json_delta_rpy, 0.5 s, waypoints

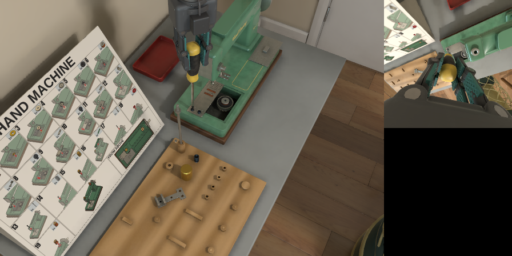R 909 28 241, 0 1 -100, -80 -61 -1, 28. Base. Camera 727 605 840, 17 -54 -82, -96 -29 -1

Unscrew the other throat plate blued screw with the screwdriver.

{"arm": {"position": {"x": -0.4, "y": -1.8, "z": -0.8}, "rotation": {"roll": -0.2, "pitch": -0.1, "yaw": 50.9}, "grip": 0.00}}
